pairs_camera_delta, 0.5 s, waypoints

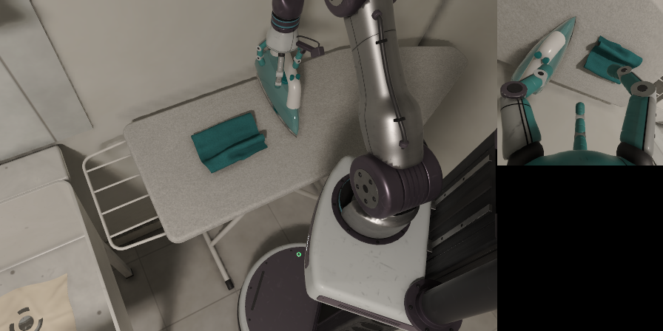R 71 -228 925, -4 55 84, -90 34 -26, 78, tips 0 -46 123, 39 23 123, -39 23 123. Camera 1782, 6 -49 -87

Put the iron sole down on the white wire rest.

position x=+34 y=-63 z=+73 rotation rx=-0.8 ry=+5.3 rz=+8.9 grip=+1 thumb thumb_x=+0 thumb_y=+0 thumb_z=-1 index index_x=+1 index_y=+1 index_z=+0 middle middle_x=-1 middle_y=+1 middle_z=+0
